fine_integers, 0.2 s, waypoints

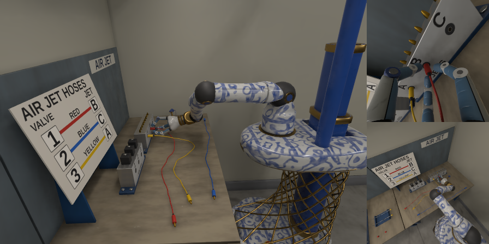R 673 -187 64, 97 2 -26, -26 -1 -97, 26, tips 0 -22 146, 18 12 146, -17 11 146. Base. Camera 448 884 572, 5 -91 -41, -100 -3 -6
67327,-18743,6361,-14115,13809,-10655,2601,0,-2181,14601,1761,1151,14627,-1711,1067,14584,0,0,0

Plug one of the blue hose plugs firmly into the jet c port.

66919,-18809,6434,-14105,13817,-10642,2747,0,-2143,14656,1872,1183,14630,-1890,1045,14621,9,-1,4
